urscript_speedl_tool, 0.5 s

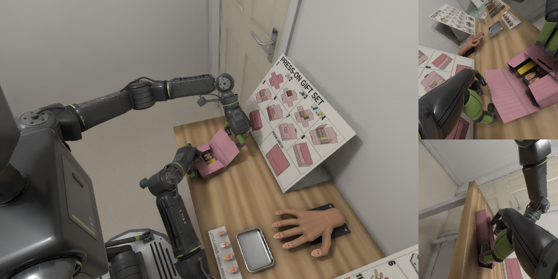R -60 722 487, 51 81 29, -7 -30 95, 30, tips 16 16 107, 16 78 108, 6 44 74, -10 40 66, -21 39 59. L 83 700 570, 0 100 -1, -49 1 87, 29, tips 16 -16 107, 16 -78 108, 6 -44 74, -10 -40 66, -21 -40 59. Base. Camera 1548, -1 77 64, 100 2 0

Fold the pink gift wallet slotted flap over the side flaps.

speedl(in_tool([0.006, -0.002, -0.008, 0.00, 0.00, 0.00]), a=5) # right
rq_move(179) # right
set_thumb([0.000, 0.000, 0.000]) # right
set_index([0.000, 0.000, -0.002]) # right
set_middle([0.000, 0.000, 0.000]) # right
set_ring([0.000, 0.000, 0.000]) # right
set_little([0.000, 0.000, 0.000]) # right
speedl(in_tool([0.000, 0.000, 0.000, 0.00, 0.00, 0.00]), a=5) # left
rq_move(177) # left
set_thumb([0.000, 0.000, 0.000]) # left
set_index([0.000, 0.000, 0.000]) # left
set_middle([0.000, 0.000, 0.000]) # left
set_ring([0.000, 0.000, 0.000]) # left
set_little([0.000, 0.000, 0.000]) # left
set_base([0.000, 0.000, 0.000])
